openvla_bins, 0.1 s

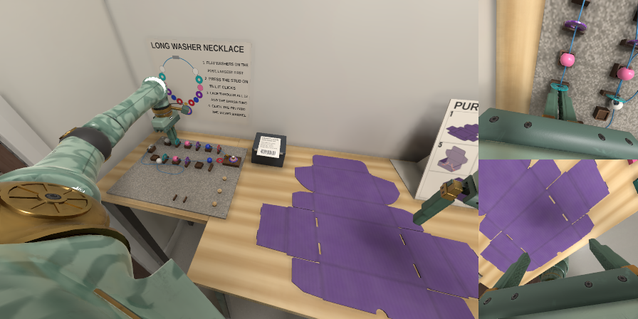R 366 126 275, 0 74 67, 79 41 -46, 110. L -274 -80 729, 7 75 66, -23 65 -72, 4. Base. Head 38 42. Camera 453, 0 -74 -67

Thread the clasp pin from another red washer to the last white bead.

128 128 128 128 128 128 255 124 126 128 126 133 123 1 128 128 128 128 128
